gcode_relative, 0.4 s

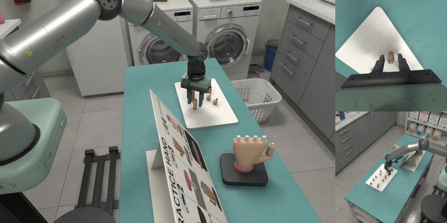R 624 266 43, 0 0 -100, -84 55 0, 38. Base. Camera 448 -473 623, 6 77 -64, 99 -12 -5

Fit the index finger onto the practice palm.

G91 G1 X-0.3 Y0.1 Z-0.3 A0.0 B0.0 C0.0 S0.0
